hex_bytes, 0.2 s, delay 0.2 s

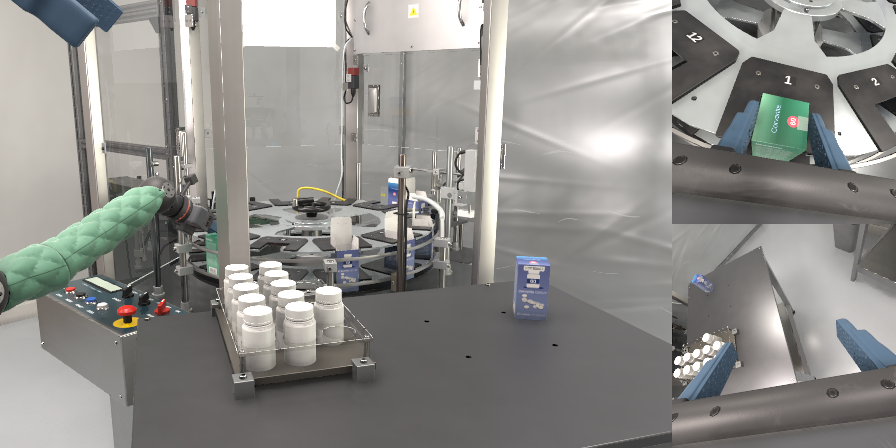R -161 -46 423, 71 66 24, 19 15 -97, 110. L -304 367 1561, 57 57 60, 72 0 -69, 54. Camera 422, 0 22 98, 100 0 0

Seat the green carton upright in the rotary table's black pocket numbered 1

8008008008008008000008097FC7FE8008008004FC
